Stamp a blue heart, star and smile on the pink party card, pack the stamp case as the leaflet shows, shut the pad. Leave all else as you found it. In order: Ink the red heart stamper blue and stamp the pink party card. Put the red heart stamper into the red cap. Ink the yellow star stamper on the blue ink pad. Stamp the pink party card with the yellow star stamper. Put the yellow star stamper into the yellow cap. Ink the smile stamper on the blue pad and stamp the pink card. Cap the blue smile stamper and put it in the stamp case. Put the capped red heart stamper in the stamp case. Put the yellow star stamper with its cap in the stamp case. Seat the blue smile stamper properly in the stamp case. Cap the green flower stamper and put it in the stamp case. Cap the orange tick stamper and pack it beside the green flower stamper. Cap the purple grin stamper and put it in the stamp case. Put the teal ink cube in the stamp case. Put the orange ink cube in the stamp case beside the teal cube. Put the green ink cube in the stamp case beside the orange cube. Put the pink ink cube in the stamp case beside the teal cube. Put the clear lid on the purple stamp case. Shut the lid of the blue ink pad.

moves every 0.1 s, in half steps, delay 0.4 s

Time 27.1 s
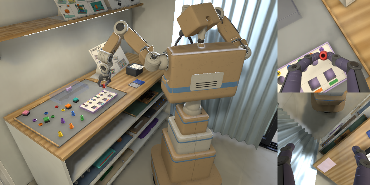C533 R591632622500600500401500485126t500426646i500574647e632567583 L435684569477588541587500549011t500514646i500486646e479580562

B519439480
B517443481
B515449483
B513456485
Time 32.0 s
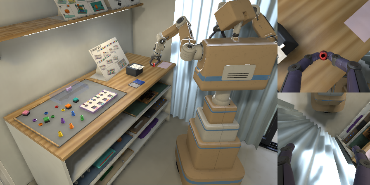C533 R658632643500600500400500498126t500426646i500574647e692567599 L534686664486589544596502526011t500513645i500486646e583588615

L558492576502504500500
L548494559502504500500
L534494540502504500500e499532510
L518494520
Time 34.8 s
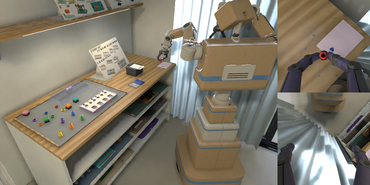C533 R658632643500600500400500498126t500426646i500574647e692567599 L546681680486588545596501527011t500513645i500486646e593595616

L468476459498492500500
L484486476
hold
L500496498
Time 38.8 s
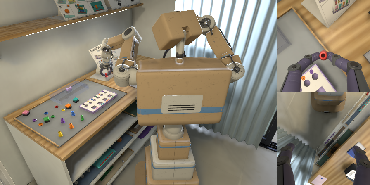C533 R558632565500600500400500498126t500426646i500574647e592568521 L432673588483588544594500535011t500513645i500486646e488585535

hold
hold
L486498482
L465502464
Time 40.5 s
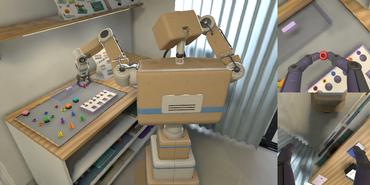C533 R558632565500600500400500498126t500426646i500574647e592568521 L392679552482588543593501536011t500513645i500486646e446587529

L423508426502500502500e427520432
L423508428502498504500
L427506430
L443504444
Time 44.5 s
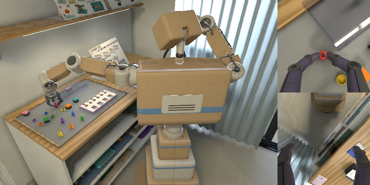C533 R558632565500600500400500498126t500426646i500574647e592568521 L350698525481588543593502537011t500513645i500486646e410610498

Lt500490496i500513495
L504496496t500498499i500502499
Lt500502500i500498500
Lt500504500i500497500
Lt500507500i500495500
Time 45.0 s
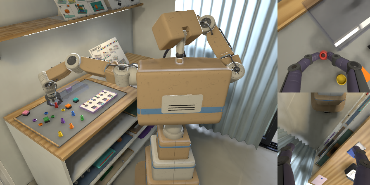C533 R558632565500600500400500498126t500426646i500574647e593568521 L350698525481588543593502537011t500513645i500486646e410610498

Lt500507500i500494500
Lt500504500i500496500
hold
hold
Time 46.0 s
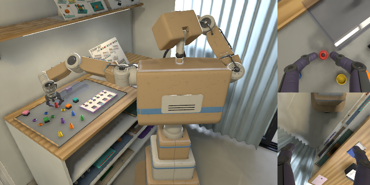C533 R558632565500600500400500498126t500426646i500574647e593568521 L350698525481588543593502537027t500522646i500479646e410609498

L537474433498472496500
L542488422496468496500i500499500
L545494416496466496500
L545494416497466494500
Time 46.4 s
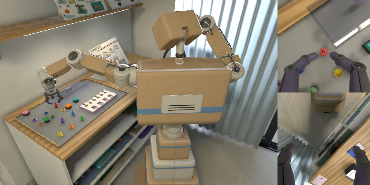C533 R558632565500600500400500498126t500426646i500574647e593568521 L353689519479589541589501545027t500522646i500479646e413601503

L545492416497466494500
L543492418497468494500e502490498
L542494420497468494500e499490492
L544494420497466494500t500501500i500499500e497486488
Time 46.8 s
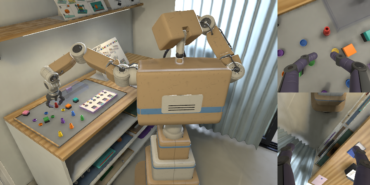C533 R558632565500600500400500498126t500426646i500574647e592568521 L361687502472590533575499566028t500523646i500478646e417597507

L545494418497466494500e496478479
L545494418497466494500e494482479
L543494418496466496500e492498483
L543492418496466496500t500501500i500499500
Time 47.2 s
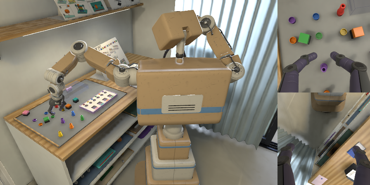C533 R558632565500600500400500498126t500426646i500574647e592568521 L369686486468592524559499581028t500523646i500478646e417594505

L543492418497466494500e488498477
L538492427497470494500e491488471
L530494441498476496500e492490477
L522496460498484498500
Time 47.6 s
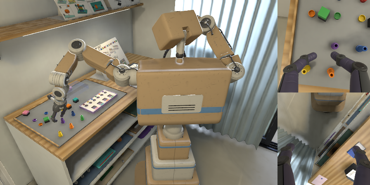C533 R558632565500600500400500498126t500426646i500574647e592568521 L378686468466593514536499593030t500524646i500477646e415592500

L512496481
hold
L500496498
hold
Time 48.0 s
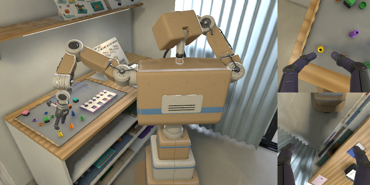C533 R558632565500600500400500498126t500426646i500574647e592568521 L386685453468594505515500599032t500524646i500476646e413591494

L498504498
L490522501
L481538504
L481548504
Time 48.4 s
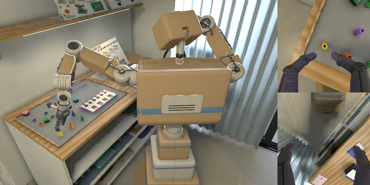C533 R558632565500600500400500498126t500426646i500574647e592568521 L386685453468595505514500599032t500524646i500476646e413591494

L485548505
L494536501
L500522500
L502508498
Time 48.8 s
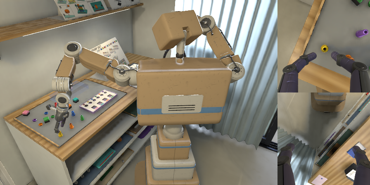C533 R558632565500600500400500498126t500426646i500574647e592568521 L383691454468595505515500599032t500525646i500476646e411595492

hold
hold
L504498496
Lt500496500i500504500
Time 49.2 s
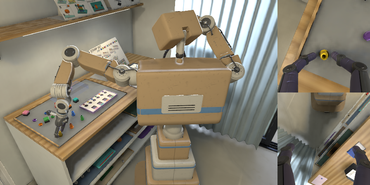C533 R558632565500600500400500498126t500426646i500574647e592568521 L381699454468595505515500599032t500525646i500476646e409597491

hold
Lt500496500i500504500
Lt500496500i500504500
Lt500496500i500504500
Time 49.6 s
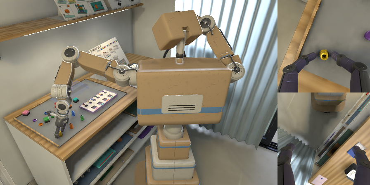C533 R558632565500600500400500498126t500426646i500574647e592568521 L381699454468595505515500599031t500524646i500476646e409597491

Lt500496500i500504500
Lt500496500i500504500
Lt500496500i500504500
Lt500496500i500504500
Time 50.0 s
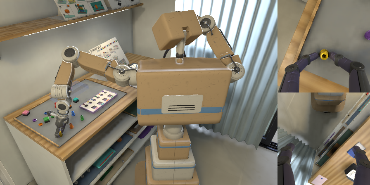C533 R558632565500600500400500498126t500426646i500574647e592568521 L381699454468595505515500599020t500518646i500481646e409597491

Lt500498499i500505498
Lt500492496i500514494
Lt500486493i500522489
Lt500485493i500522489
Lt500485494i500522490
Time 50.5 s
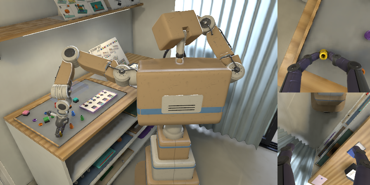C533 R558632565500600500400500498126t500426646i500574647e592568521 L381699454468595505515500599014t500515646i500484647e409597491

L502494498
L502478498
L502460502
L502450522500502500500
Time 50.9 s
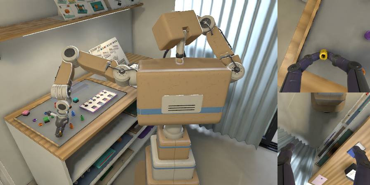C533 R558632565500600500400500498126t500426646i500574647e592568521 L381699454468595505515500599011t500514645i500486646e409597491

L499448546500508500500
L499464570500512500500
L499482588500516500500
L504490595500516500500
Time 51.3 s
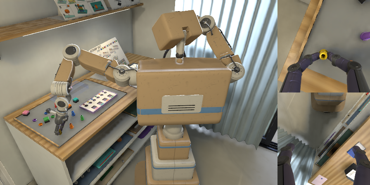C533 R558632565500600500400500498126t500426646i500574647e592568521 L381692456468595505515500599011t500513645i500486646e412594495

L508490593502516498500
L515490592502516498500
L519490592500516500500
L525490591500516500500e559488552
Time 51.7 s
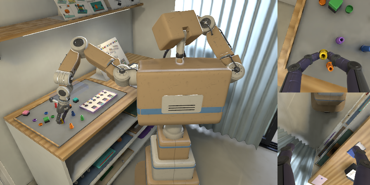C533 R558632565500600500400500498126t500426646i500574647e592568521 L381687475468595508526501597011t500513645i500486646e421588508

L529490589502516500500e560488546
L531490588502516500500e560494542
L532492582500516500500e560498538
L526492561500512500500
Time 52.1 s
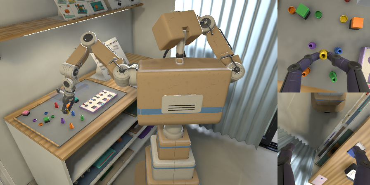C533 R558632565500600500400500498126t500426646i500574647e592568521 L385686496470595511537500593011t500513645i500486646e433586520

L520494542502508500500
L510494521
L504496504
hold
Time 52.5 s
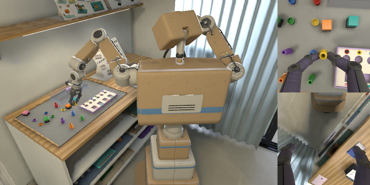C533 R558632565500600500400500498126t500426646i500574647e592568521 L392685514471595515548501588011t500513645i500486646e446584528

hold
hold
B503497499
B508491498
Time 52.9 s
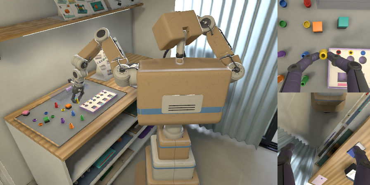C533 R558632565500600500400500498126t500426646i500574647e592568521 L392685516471595516548500588011t500513645i500486646e447584529

B513485496
B519478494
B525472493
B529467492
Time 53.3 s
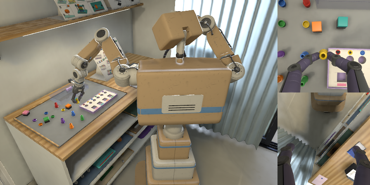C533 R560632566500600500400500499126t500426646i500574647e594568523 L394685518472595516549500587011t500513645i500486646e450584530

B533463490
B536459489
B540454488
B543451487
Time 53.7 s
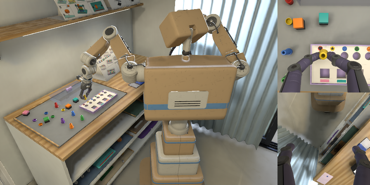C533 R577632579500600500400500501126t500426646i500574647e607568532 L409685534472595517551500586011t500513645i500486646e463584543

B544450487
B545448486
B545448486
B544449487
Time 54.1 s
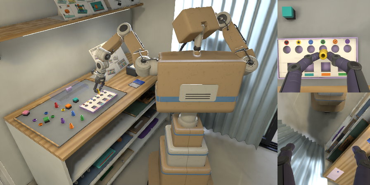C533 R598632593500600500400500504126t500426646i500574647e629568547 L429685554472594518554500584011t500513645i500486646e485584563

B544449487
B542452487
B540455488
B537458489
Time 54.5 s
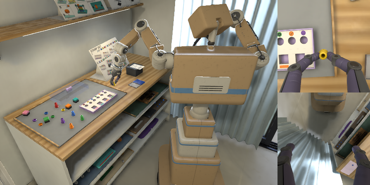C533 R625632610500600500400500508126t500426646i500574647e655568563 L455685579473595519557500582011t500513645i500486646e511584585

B533462490
B528468492
B524473493
B518479494
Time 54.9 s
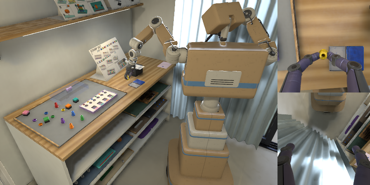C533 R653632627500600500401500512126t500426646i500574647e678568577 L482685602474595520560500580011t500513645i500486646e535584604

B513484496
B508492498
hold
hold
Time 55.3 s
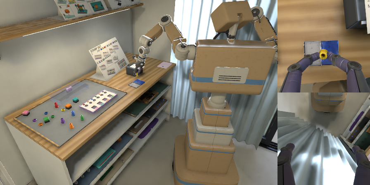C533 R667632634500600500401500514126t500426646i500574647e692568585 L496685613474595520562500579011t500513645i500486646e550584615

hold
hold
hold
hold
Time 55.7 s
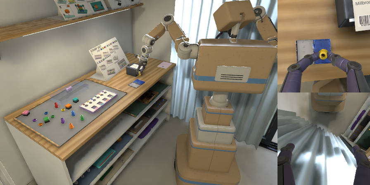C533 R669632635500600500401500515126t500426646i500574647e695568586 L497685614475595520562500578011t500513645i500486646e553584617

hold
L500512496
L501528494498500502500
L501538492
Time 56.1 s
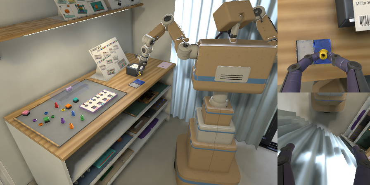C533 R669632635500600500401500515126t500426646i500574647e695568586 L497685614474594520562500578011t500513645i500486646e554584617

L501540494498498502500
L501534494
L502526496500500502500
L502518496
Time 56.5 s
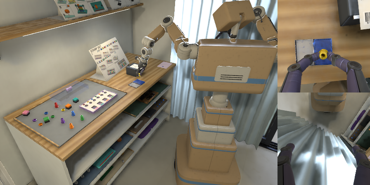C533 R669632635500600500401500515126t500426646i500574647e695568586 L497691613474595519562501578011t500513645i500486646e552589619

L502510498
L502506498
L500504498t500489495i500517493
Lt500496499i500506498
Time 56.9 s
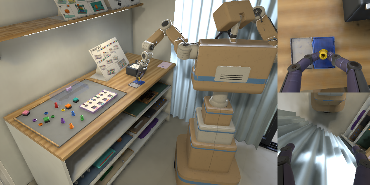C533 R669632635500600500401500515126t500426646i500574647e695568586 L497697613473595518562502579011t500513645i500486646e551595621

Lt500501500i500499500
Lt500503500i500497500
L502496498t500503500i500497500
hold
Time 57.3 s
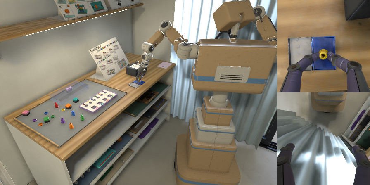C533 R669632635500600500401500515126t500426646i500574647e695568586 L497699613473594518562502579011t500514645i500486646e551596621

Lt500502500
Lt500502500i500499500
Lt500502500i500499500
Lt500502500
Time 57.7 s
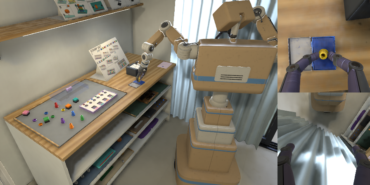C533 R669632635500600500401500515126t500426646i500574647e695568586 L497699613473594518562502579020t500518646i500482646e551596621

hold
L498496496502500498500i500499500
L498496496504500496500
L498496496
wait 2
L502496498t500496500i500504500
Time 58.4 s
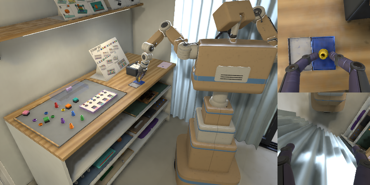C533 R669632635500600500401500515126t500426646i500574647e695568586 L496699613474595519561501579022t500520646i500481646e549596620

hold
Li500504500
Lt500496500i500504500
Lt500496500i500504500
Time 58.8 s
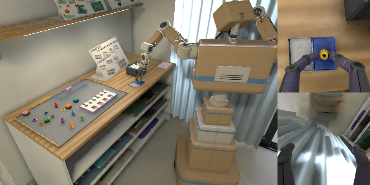C533 R669632635500600500401500515126t500426646i500574647e695568586 L496699613474595520562500579019t500518646i500482646e549596620

Lt500500501i500501500
Lt500495498i500510496
Lt500489494i500519491
Lt500485492i500523488
Li500522490
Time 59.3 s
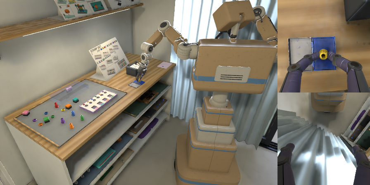C533 R669632635500600500401500515126t500426646i500574647e695568586 L496699613474595520562500579014t500515646i500484647e549596620

Lt500485494i500522490
L502498498
L502502498
hold
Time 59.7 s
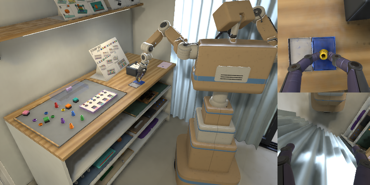C533 R669632635500600500401500515126t500426646i500574647e695568586 L496699613474595520562500579011t500514645i500486646e549596620

hold
hold
hold
L500496498
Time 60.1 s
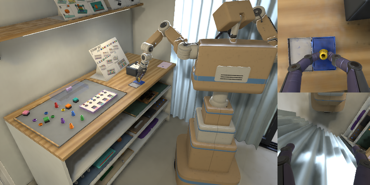C533 R669632635500600500401500515126t500426646i500574647e695568586 L496699613474594520562500579011t500514645i500486646e549596620

L500490496
L502480496
L504470498
L506458505
L511454513500502500500
L530464537500508500500e544472503
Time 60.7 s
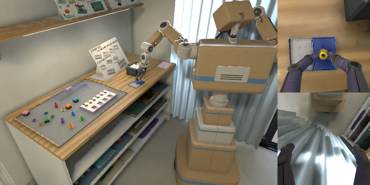C533 R669632635500600500401500515126t500426646i500574647e695568586 L496697613474595520562500579011t500513645i500486646e549595620

L550476565500516500500
L560486579500520500500
L566490583500520500500
L564492581500520500500
